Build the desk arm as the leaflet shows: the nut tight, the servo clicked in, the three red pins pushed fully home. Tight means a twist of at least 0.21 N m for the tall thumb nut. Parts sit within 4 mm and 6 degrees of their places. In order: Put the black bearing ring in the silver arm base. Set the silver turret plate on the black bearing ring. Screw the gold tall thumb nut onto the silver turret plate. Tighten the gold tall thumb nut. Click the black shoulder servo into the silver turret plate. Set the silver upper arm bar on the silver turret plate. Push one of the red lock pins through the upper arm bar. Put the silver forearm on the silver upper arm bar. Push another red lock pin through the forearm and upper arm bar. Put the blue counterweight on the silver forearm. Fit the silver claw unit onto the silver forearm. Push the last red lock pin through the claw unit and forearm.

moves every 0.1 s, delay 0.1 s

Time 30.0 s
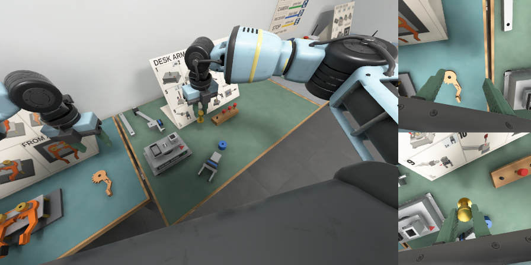C552 R500593342501600501587499550025e574534315 L416597308500600500596500526070e374532245 E486552

R457484463500468501500
R457484464499469500500
R459488466499470500500e465492496
R463493468500473500500
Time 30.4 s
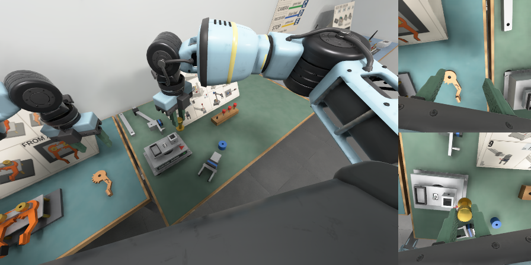C552 R481586326501600500553500585025e560531315 L416597308500600500596500526070e373532245 E486552

R471501475500479500500
R480509483500485501500
R489514491499492501500
R496515496500497500500
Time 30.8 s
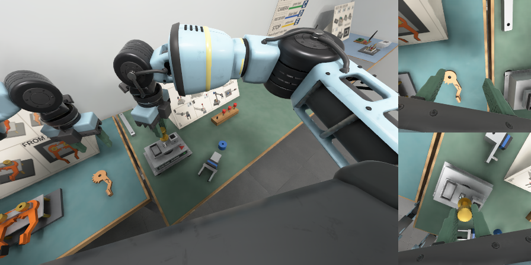C552 R470588316500600500527500596025e548531313 L416597308500600500596500526070e374532245 E486552

R499510499
R500504500
hold
hold
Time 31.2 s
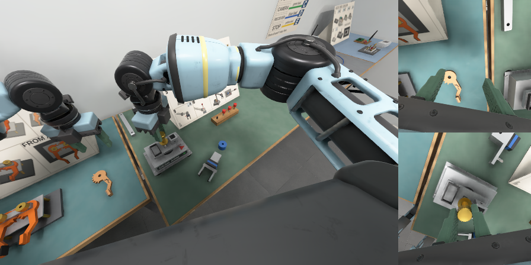C552 R469592315500600501526499597025e547533313 L416597308500600500596500526070e373532245 E486552

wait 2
R499501499
R499502499
R499504500
R500505500
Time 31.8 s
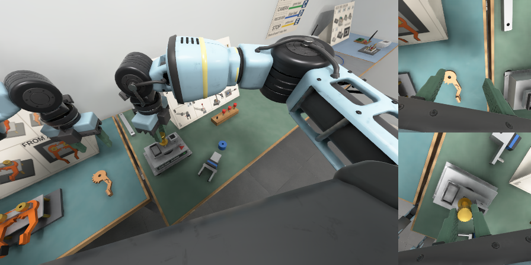C552 R469593315500600501526499597025e547534313 L416597308500600500596500526070e373532245 E486552

R500505500
R500505500
R500505500
R500505500
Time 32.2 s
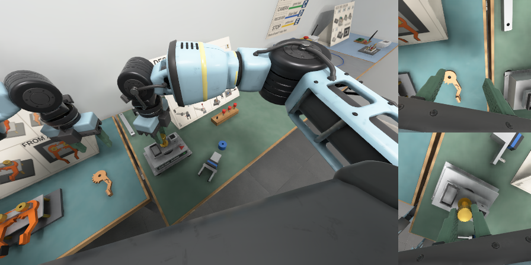C552 R469595315500600501526499597025e547535313 L416597308500600500596500526070e373532245 E486552

R500505500
R500504500
R500500500
hold
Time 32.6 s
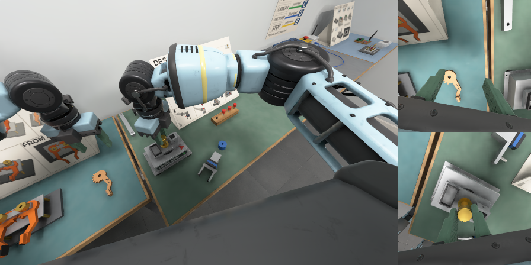C552 R469596315500600500526499597025e547536313 L415597308500600500596500526070e373532245 E486552

hold
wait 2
R500500500500524500500
R500500500500549500500
R500500500500558500500
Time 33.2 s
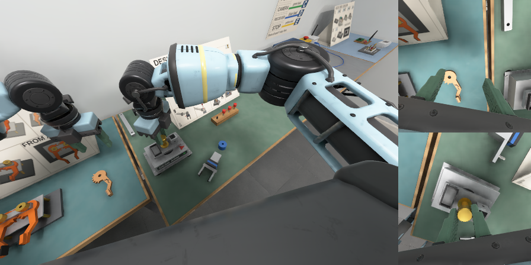C552 R469596315500600500539499592025e547536313 L416597308500600500596500526070e373532245 E486552

R500500500500558500500
R500500500500558500500e498493499
R500500500501558500500
R500500500501558500500
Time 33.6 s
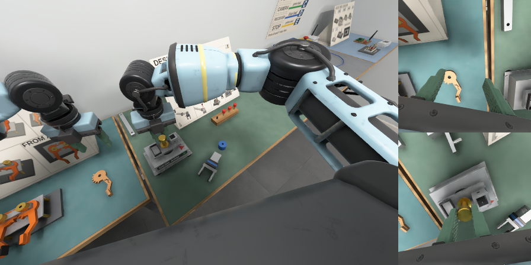C552 R469597316501600500596499528025e547535313 L415598308500600500596500526070e373532245 E486552

R500500500500558500500
R500500500500558500500
R500500499500558500500
R500500499500558500500e499492499
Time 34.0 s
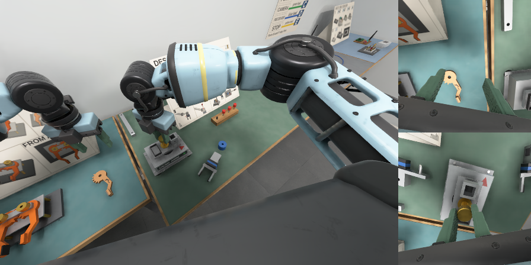C552 R470597316501600500583500444025e547533313 L415598309500600500596500526070e373532245 E486552

R499500499501558500500
R499500499501558500500
R499500499500558500500
R499500499500558500500
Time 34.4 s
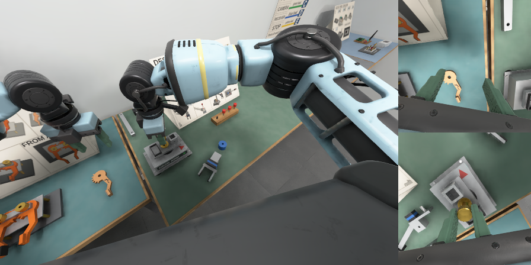C552 R470596315501600500520500402025e546530312 L416597308500600500596500526070e373532245 E486552

R499500499501558500500e498491498
R499500499501558500500
R499500499501558500500
R499500499500558500500
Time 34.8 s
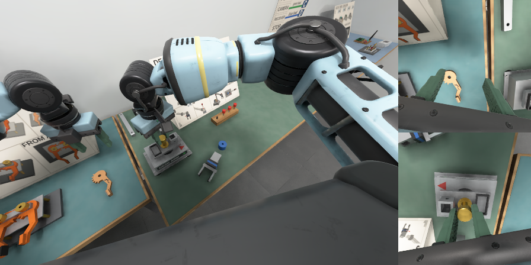C552 R470596315500600500429500429025e546527312 L416597308500600500596500526070e373532245 E486552

R499500499500558500500
R499500499500558500500e497490497
R499500499500558499500
R499500499500558499500
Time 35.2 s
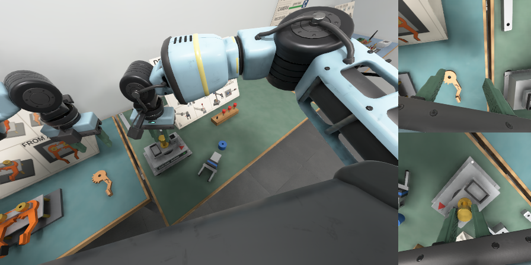C552 R470597315500600500400500499025e545524311 L416597308500600500596500526070e373532245 E486552

R499500499500558500500
R499500499500558500500
R499500499500554499500e495489495
R499500499500534499500
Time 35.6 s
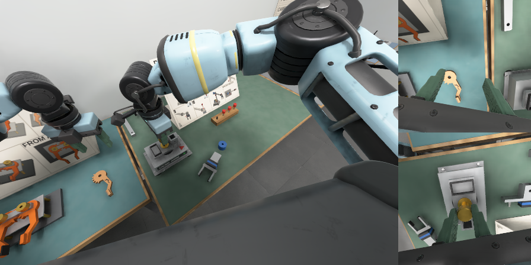C552 R469597315500600500444500583025e544521310 L415598308500600500596500526070e373532245 E486552

hold
hold
R500500498500500500500
hold
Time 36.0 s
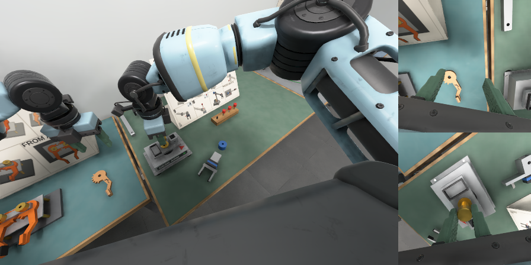C552 R469596315501600500471500596025e543518308 L416597308500600500596500526070e373532245 E486552

hold
R500499500500500500500
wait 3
R500500499500498500511
R500500498500493500500
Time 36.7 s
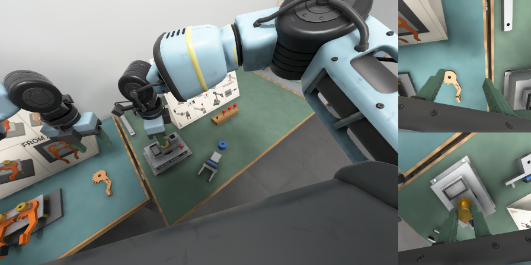C552 R469596316501600500472500596025e543518309 L416597308500600500596500526070e373532245 E486552

R500500499500474500500
R500500500500455500500
R500501501500445500500
R500500500499442500500
